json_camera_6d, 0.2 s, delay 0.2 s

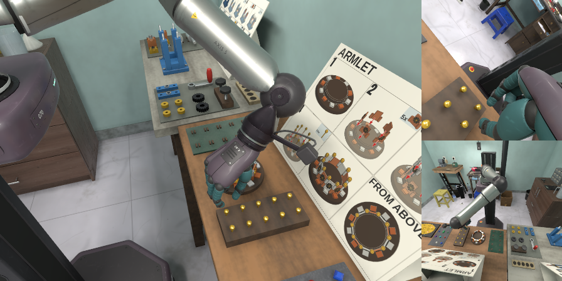R 37 120 578, 2 71 71, -86 37 -35, 10, tips 15 29 124, 15 65 126, 6 43 74, -10 40 66, -22 39 60. Base. Camera 525, -7 -76 -64
{"arm": {"position": [0.037, 0.120, 0.578], "rotation": [0.512, 0.602, -0.613, -0.859, 0.372, -0.352], "gripper": 0.010, "thumb": [0.015, 0.029, 0.124], "index": [0.015, 0.065, 0.126], "middle": [0.006, 0.043, 0.074], "ring": [-0.010, 0.040, 0.066], "little": [-0.022, 0.039, 0.060]}, "base": [0.000, 0.000, 0.000]}

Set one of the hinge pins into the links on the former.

{"arm": {"position": [0.032, 0.129, 0.571], "rotation": [0.537, 0.592, -0.600, -0.843, 0.384, -0.376], "gripper": 0.010, "thumb": [0.015, 0.029, 0.124], "index": [0.015, 0.064, 0.126], "middle": [0.006, 0.044, 0.074], "ring": [-0.010, 0.040, 0.066], "little": [-0.021, 0.039, 0.060]}, "base": [0.000, 0.000, 0.000]}
